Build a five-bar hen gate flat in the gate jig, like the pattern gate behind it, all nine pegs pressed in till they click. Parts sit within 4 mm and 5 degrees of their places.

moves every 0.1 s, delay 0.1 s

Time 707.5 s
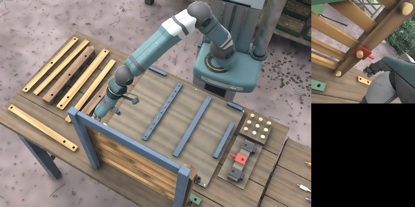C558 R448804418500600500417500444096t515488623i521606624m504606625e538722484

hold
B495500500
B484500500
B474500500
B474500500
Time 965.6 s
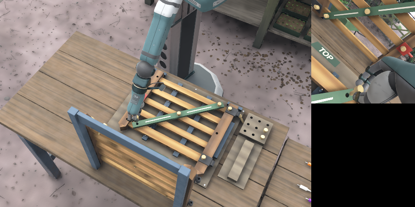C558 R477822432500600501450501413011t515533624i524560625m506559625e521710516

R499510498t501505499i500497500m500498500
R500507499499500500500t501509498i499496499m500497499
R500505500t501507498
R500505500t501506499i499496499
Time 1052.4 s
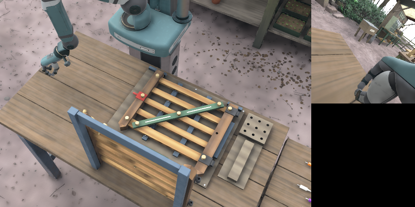C558 R368836503491599488400491499000t516539621i517553621m506544572e402699513

R472500559488527505500
R475500560489526505500
R477500561489525506500t500499500i500501500
R479500561489524506500
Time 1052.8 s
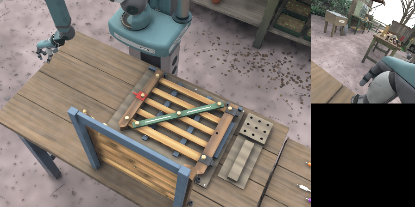C558 R354836529475594475411489545014t515526625i515567626m506544574e399702530

R482501562490523506500
R485501562490523507500
R487500563490522508500
R490501563491521508500
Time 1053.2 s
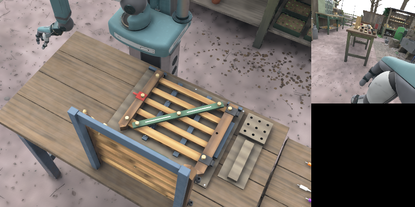C558 R346836552459587472430490571015t515526625i515567625m506544574e400707545

R493501564491520508500
R496501563492520508500
R498500561492519508500
R500501552493516507500
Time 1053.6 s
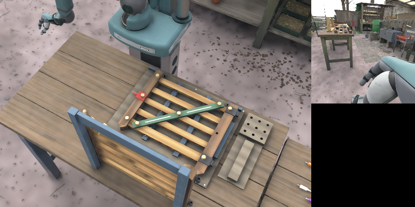C558 R342836581440576476459496591015t515526625i515567625m506544574e403712559

R501501541495512505500
R501500526498507503500
hold
hold
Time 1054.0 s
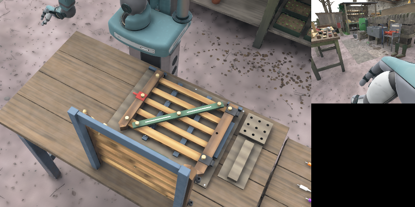C558 R341835596431570481474500596015t515526625i515567625m506544574e406715567

R501500501500500500500
hold
B497500503
B489500510
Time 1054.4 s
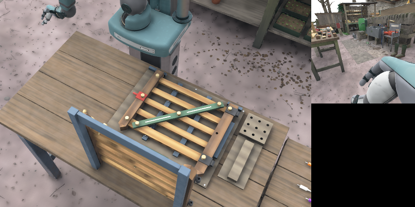C558 R341835596431570482474500597015t515526625i515567625m506544574e406716567

B479500520
R501500501 B468499529
B459499539
B450498546
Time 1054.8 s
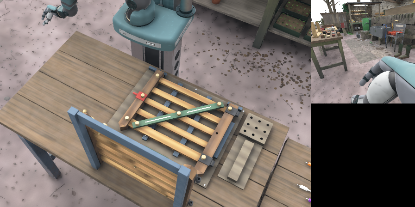C558 R343835596433570477467500594015t515526625i515567625m506544574e408716570

R500500500 B444497552
B439497556
R500500500 B435497558
B433496561
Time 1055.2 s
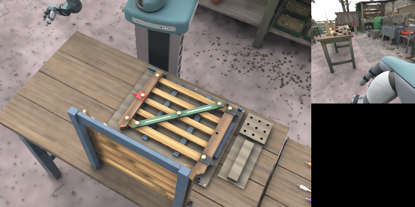C558 R345835595437570468454500589015t515526625i515567625m506544574e415716580

B433496563
B435496559
B438497555
B444497551
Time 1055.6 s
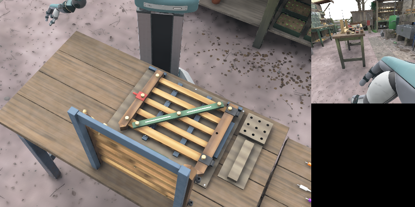C558 R350835594444570456439500579015t515526625i515567625m506544574e420716593

B450497546
B458498538
B467499527
R500500500 B478499519
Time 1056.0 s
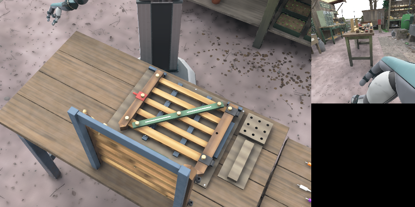C558 R353835595451570448427500569015t515526625i515567625m506544574e423716603

B488499511
R500500500 B499499507
B511499512
R500500499 B524500526
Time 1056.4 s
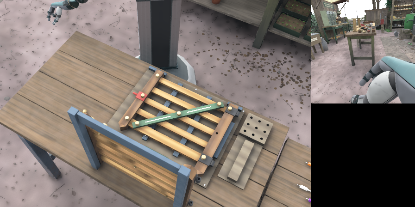C558 R353835595453570447425500567015t515526625i515567625m506544574e423716606

R500500497 B536501542
R501500497 B546502553
B554503559
B560503565
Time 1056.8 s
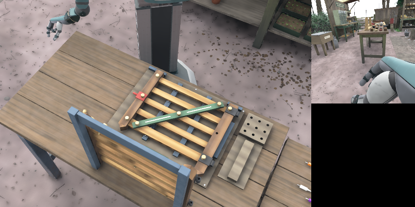C558 R360836560460570442418500557015t515526625i515567625m506544574e427716584

R500500499 B563504568
B564504571
B563504569
R501499501 B560504564
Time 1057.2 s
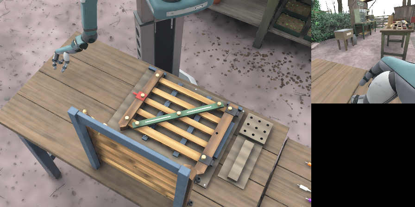C558 R376836511470570435409500542015t515526625i515567625m506544574e440716543

B553504557
B544503546
R499499502 B534502534
B523501522
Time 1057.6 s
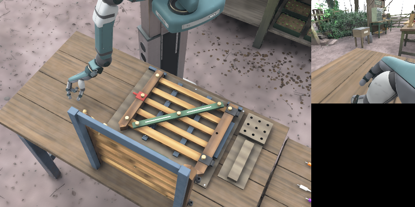C558 R403835465483570431403500524015t515526625i515567625m506544574e458716510

R499500501 B511501510
R499500502
hold
hold
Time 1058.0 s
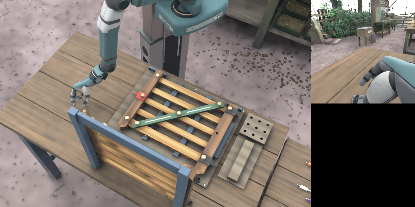C558 R408835458485570431402500521015t515526625i515567625m506544574e463716502

hold
hold
hold
R507507497500499500500 B500500500
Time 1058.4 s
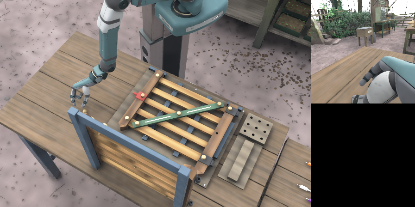C558 R407835458485570431402500521015t515526625i515567625m506544574e463716502

R514514493500498500500
R513518493500498500500
R509518495
R505516498500499500500
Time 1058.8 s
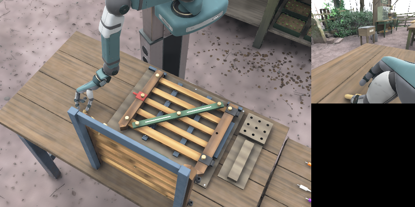C558 R412842456487570430402500519015t515526625i515567625m506544574e463720500

R502513499
R500507500
hold
hold
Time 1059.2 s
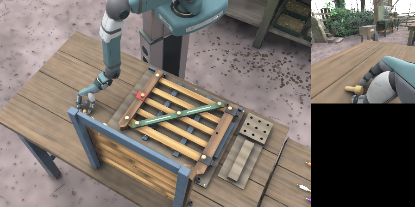C558 R413846455487570430402500518015t515526625i515567625m506544574e463725498

hold
Rt500506500i500495500
hold
Ri500494500
Rt500505500i501494500
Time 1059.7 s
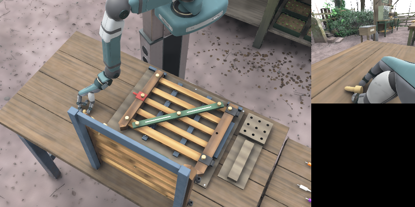C558 R413846456487570430402500518009t515530625i515564626m506544574e462725499

Rt500502499i500497499
Rt500506498i501494498m500500498
Rt500508497i501493497m500500497
hold
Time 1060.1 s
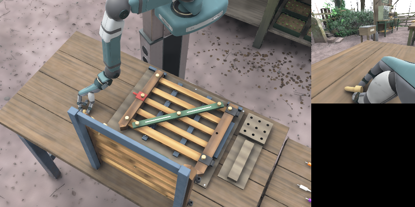C558 R413846456487570430402500518005t516532624i516561625m506544574e462725499

Ri501493498m500500497
Rm500500497
Rm500500497
hold
